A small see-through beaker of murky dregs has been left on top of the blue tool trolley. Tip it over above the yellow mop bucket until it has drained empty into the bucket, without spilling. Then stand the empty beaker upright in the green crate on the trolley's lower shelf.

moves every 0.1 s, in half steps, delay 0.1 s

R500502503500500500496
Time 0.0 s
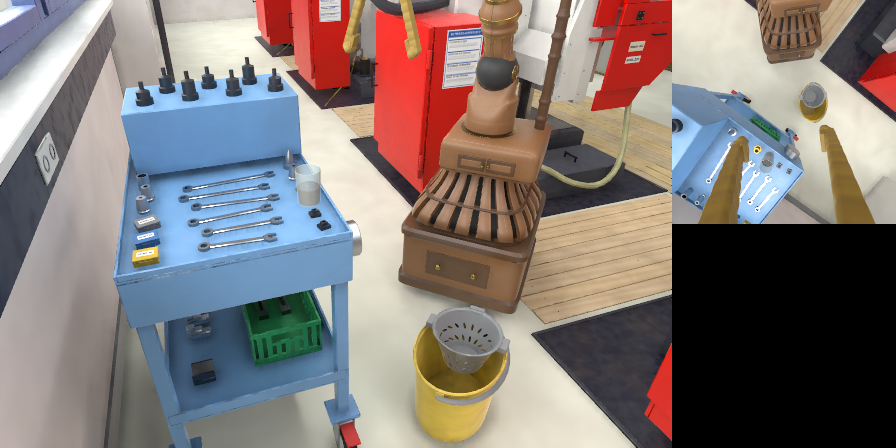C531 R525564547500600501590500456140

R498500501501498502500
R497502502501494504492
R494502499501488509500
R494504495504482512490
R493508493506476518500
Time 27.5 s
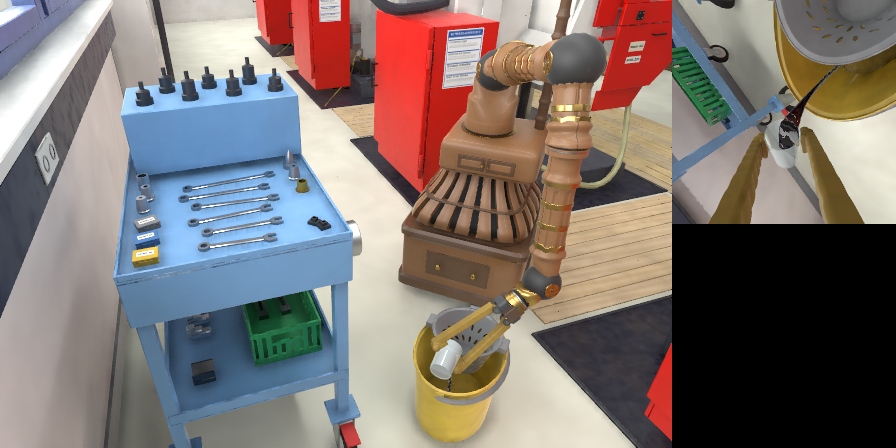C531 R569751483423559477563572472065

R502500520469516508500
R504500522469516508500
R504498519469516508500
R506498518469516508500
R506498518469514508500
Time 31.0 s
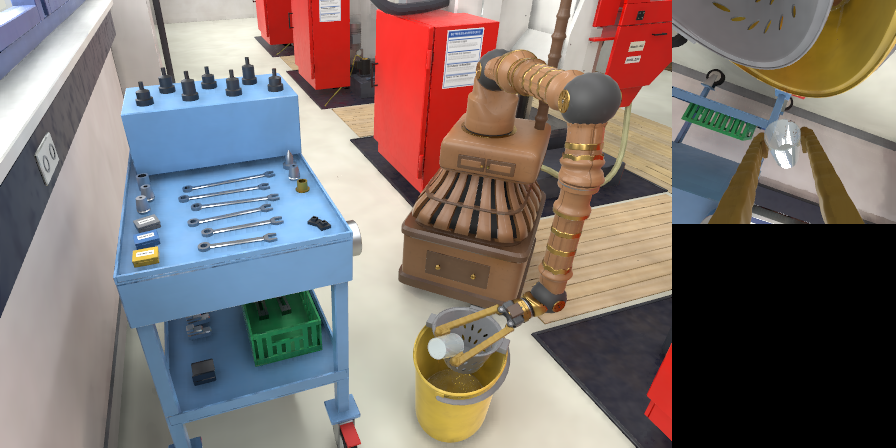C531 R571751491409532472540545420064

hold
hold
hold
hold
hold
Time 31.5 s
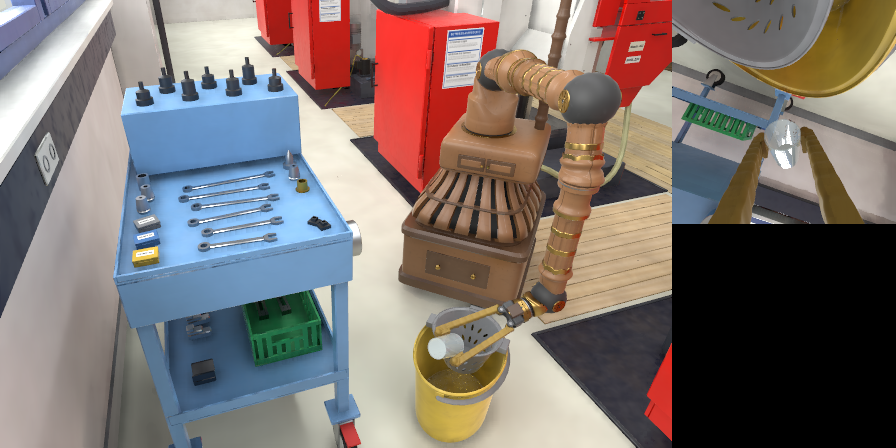C531 R571751491409532472540545420064

hold
R498498501506500501500
R498496501511498502500
R500494503515494504500
R498492504521492505500
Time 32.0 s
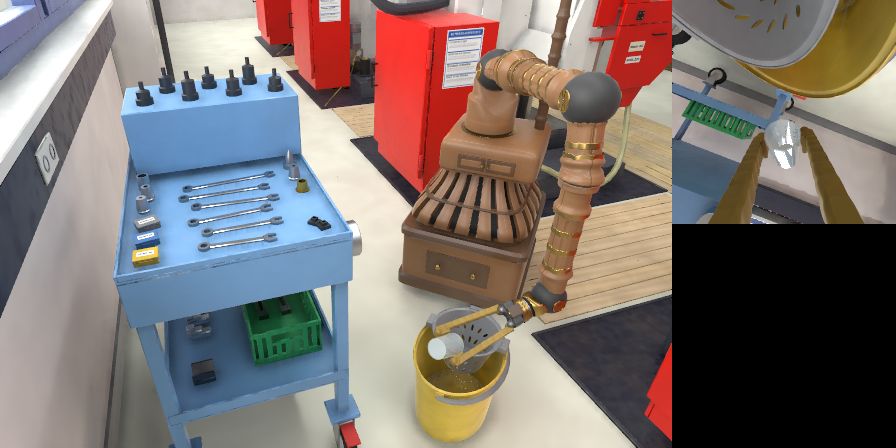C531 R571750491409532473540549423064

R496490505530490508500
R495486506540486508500
R490482507545482507500
R485478511549482506500
R481474514551482505500
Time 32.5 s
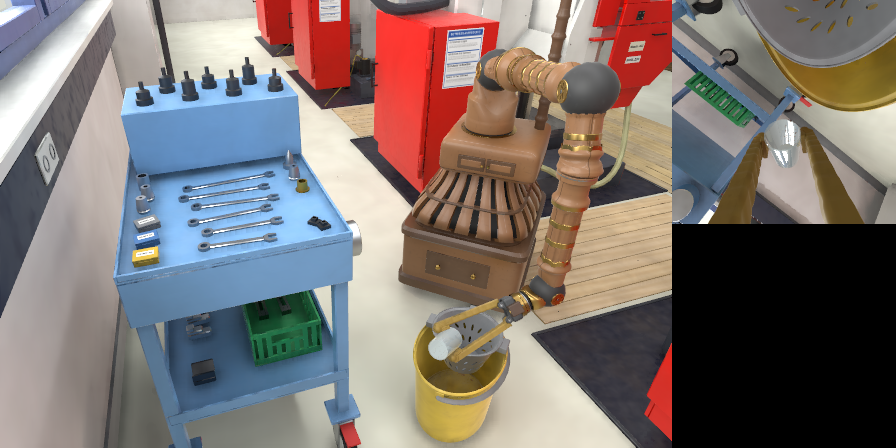C531 R569747492411535472545572448064

R476472518551480505500
R470470524549478506500
R467464526549478506500
R462462530549478506500
R456462532547476508500
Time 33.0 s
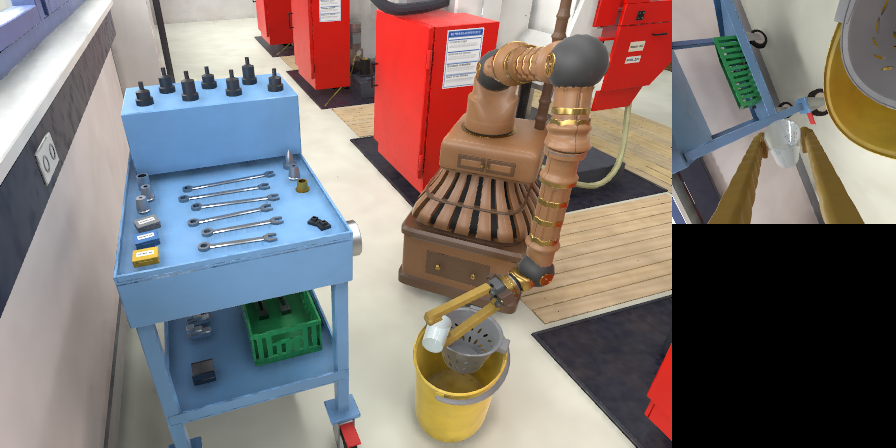C531 R562738498414544473545589502064

R450460536547476510500
R445456540547476513500
R442454542546476516500
R440456546545476517500
R436458549544476520500
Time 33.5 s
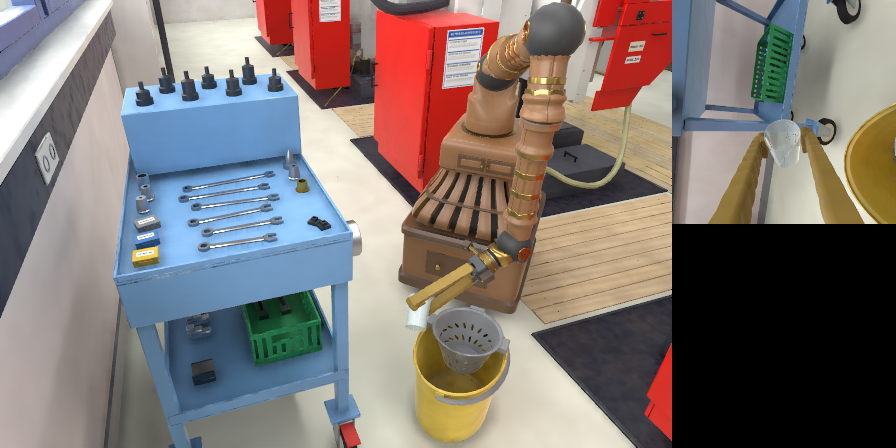C531 R549728507416547474532582547064

R434460548544476523500
R429462549544476523500
R426468551544476523500
R426472551544478523500
R425474550543478525500
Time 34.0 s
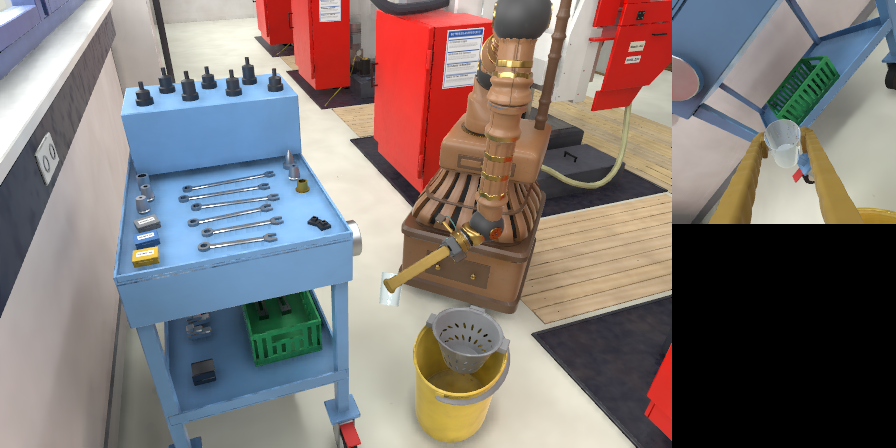C531 R530717520414543473503557582064

R422478546542478524500
R419482542542480521500
R420486533539482519500
R427492526533486515500
R436496514527488513500
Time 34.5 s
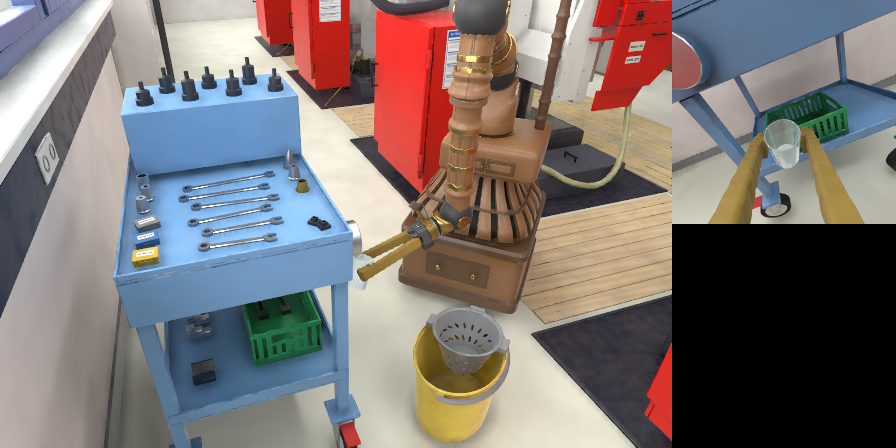C531 R509711532412538471477518596064

R446496504520492508500
R462498498512494503500
R476500498507498503500
hold
R498500501
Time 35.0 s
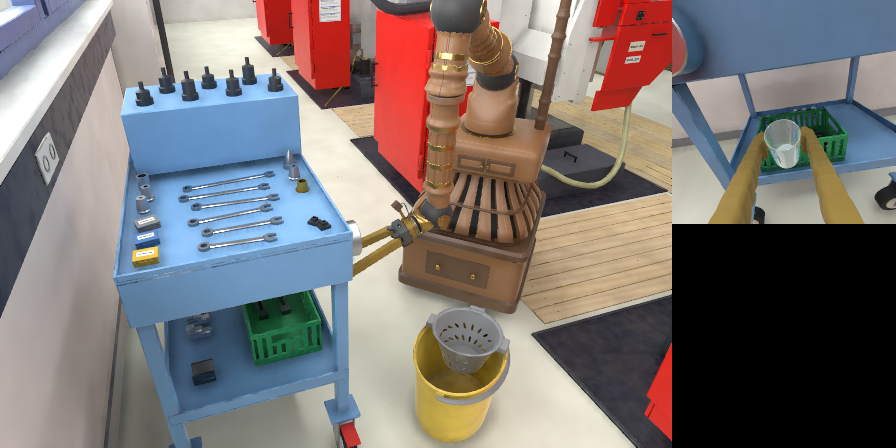C531 R496710533411537472469499595064

hold
R501500502500498500500
hold
hold
R493500500
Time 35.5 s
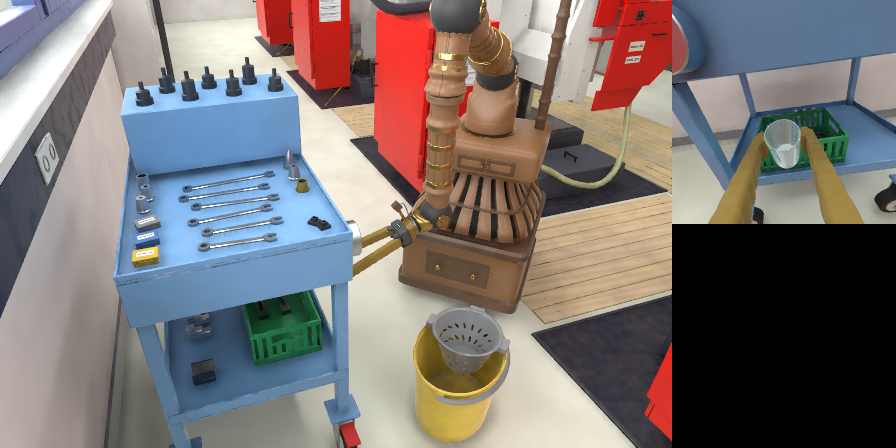C531 R496710533412537471469499595064

R483500497498500501500
R469500491498500504500
R455500486497500507500
R439502480496500508500
R426506477496498508500
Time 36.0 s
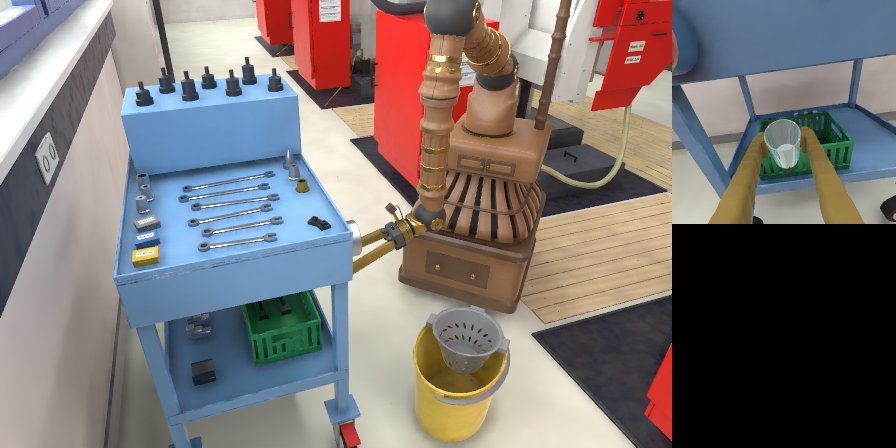C531 R489710531411534471469499595064

R420512474497498507500
R418518473496498505500
R420530474
R422540475500498497500
R428550479504498492500
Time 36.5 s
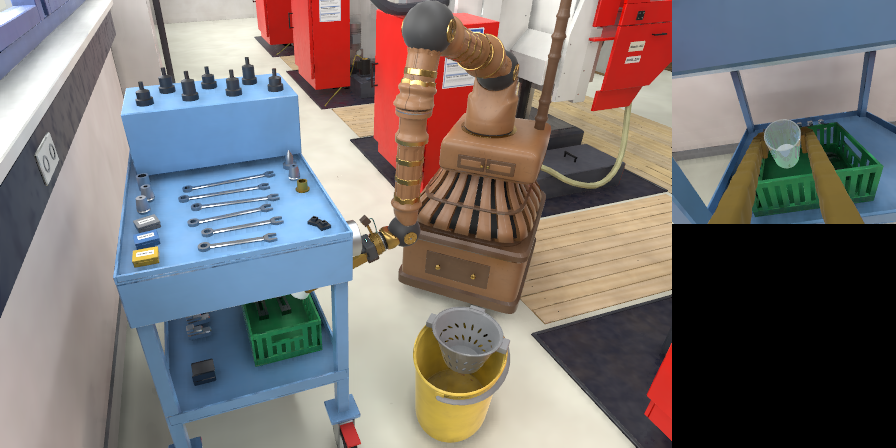C531 R468715523409529470469500595064

R436562480505498486500
R445564483505498479500
R455562486507498475500
R466556490508498474500
R471552494508498474500
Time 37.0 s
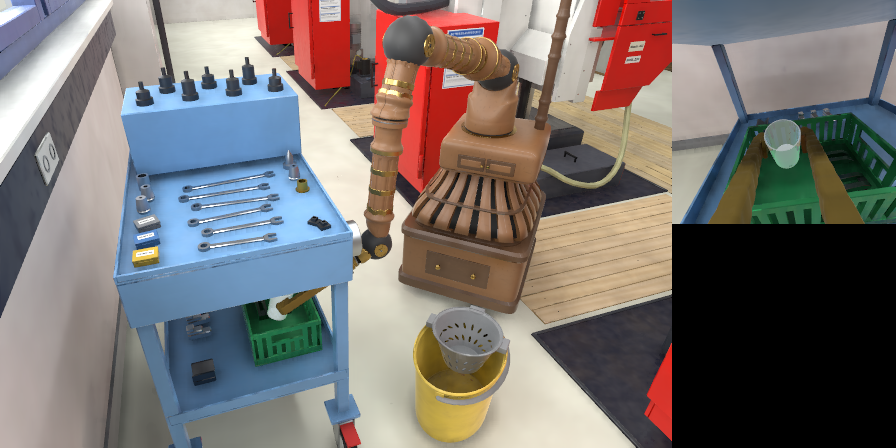C531 R451730517414542472469499595064

R475544493507500475500
R478538494505500479500
R482534496505498484500
R486532498505498486500
R492528499502500489500
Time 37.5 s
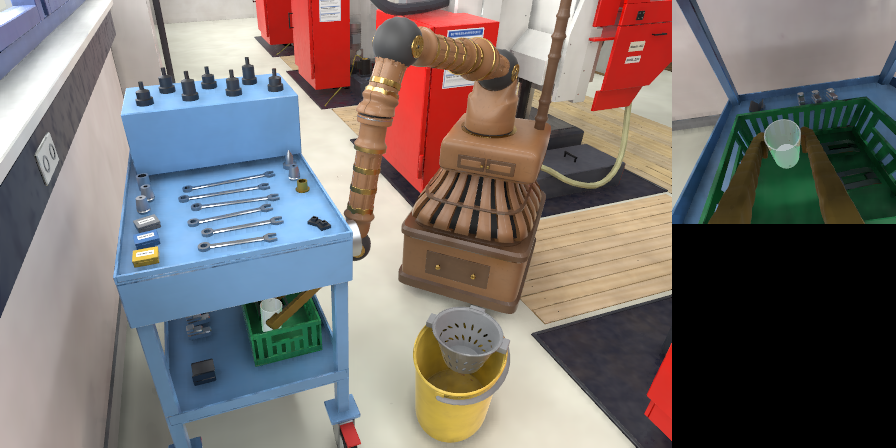C531 R444743515424560475468499595064

R493522500501500492500
R494516502
R497510502
hold
hold
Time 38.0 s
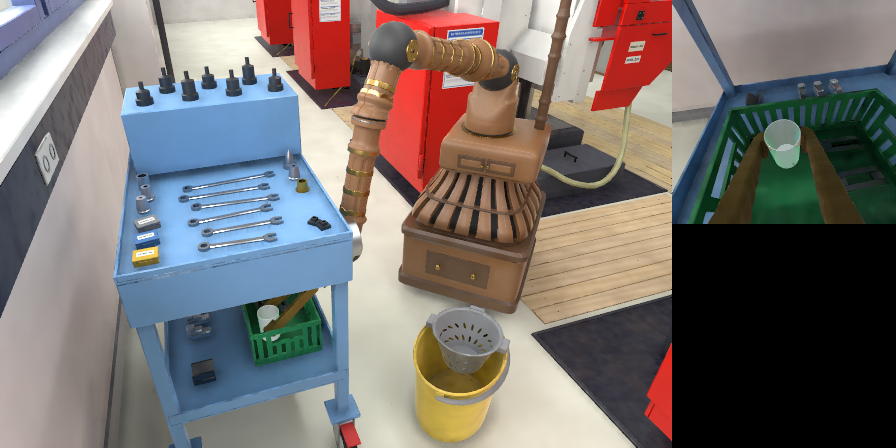C531 R442748515427564475468500595064

hold
R500504503
R500508503
R500510503
R501510502
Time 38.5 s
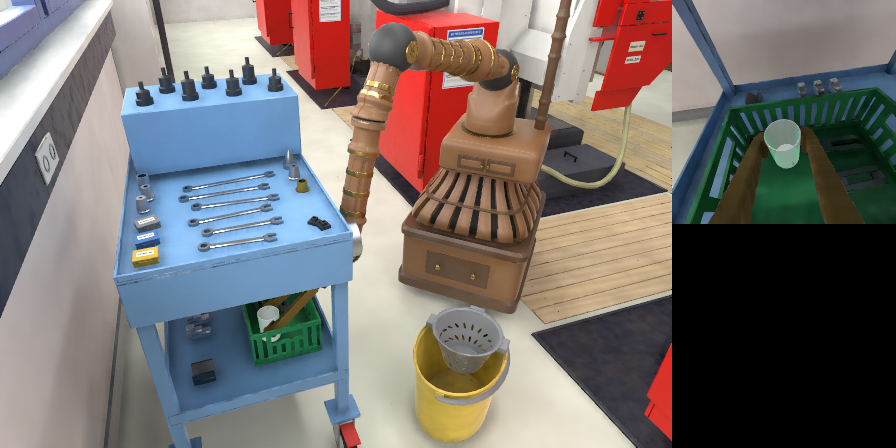C531 R442749515427564475468500595064

R501512502
R501500502
hold
hold
hold
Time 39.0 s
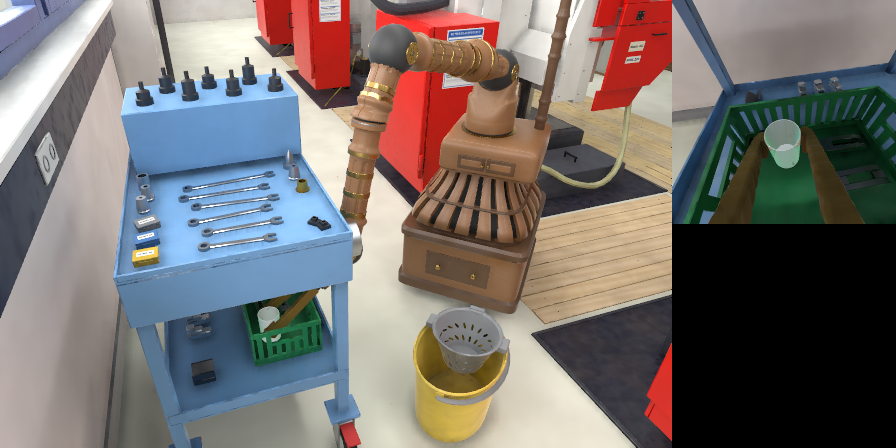C531 R443749515427564475468500595064

hold
hold
R500500503500500500522
hold
hold
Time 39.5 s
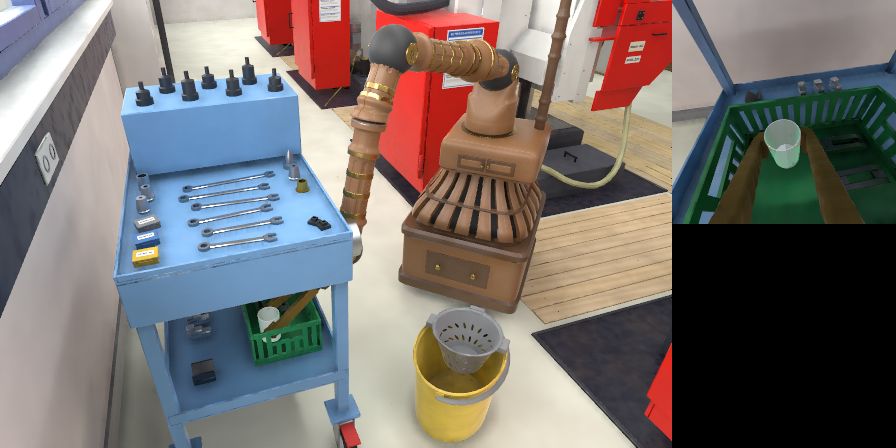C531 R443749515427564475468499595064

hold
hold
hold
hold
hold
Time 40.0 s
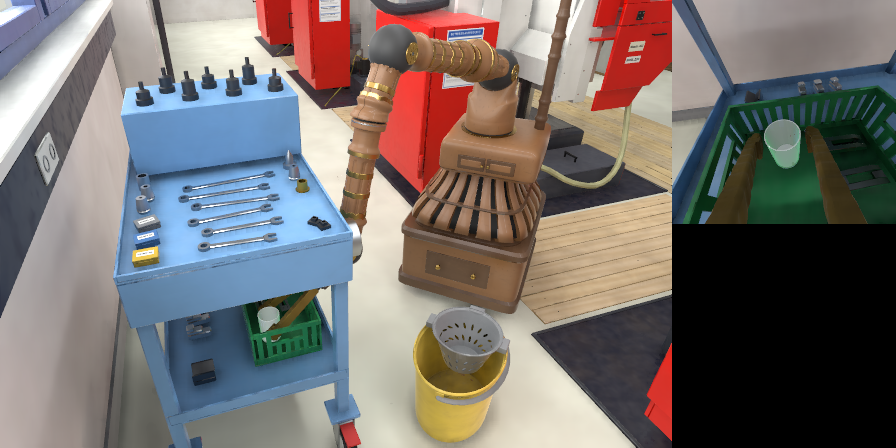C531 R443749515427564475468500595087

R500498503
R502486503498500501500
R508468504497500507500
R519448509495502516500
R529432513492502526500
